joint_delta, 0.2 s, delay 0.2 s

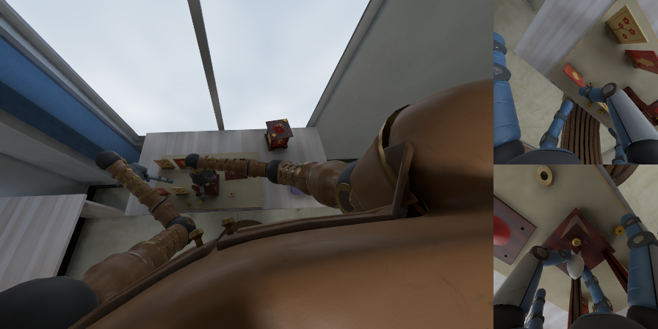R joints 12 28 -76 76 27 -83 -12, 529 97 843, 0 0 -100, 31 95 0, 29, tips 0 -25 178, 116 0 177, 0 24 179, -116 0 177. L joints -33 16 61 99 -14 -106 131, 576 397 970, 0 0 -100, 95 -31 0, 24, tips 0 22 179, 145 0 158, 0 -21 179, -145 0 158. Torso joints 623. Camera 95 -20 1846, 41 -15 -90, -35 -94 0

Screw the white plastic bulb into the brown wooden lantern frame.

R500499500498499503500485t500509495i500500500m500487494r500500500 L500500500500500500500499t500500500i500500500m500500500r500500500
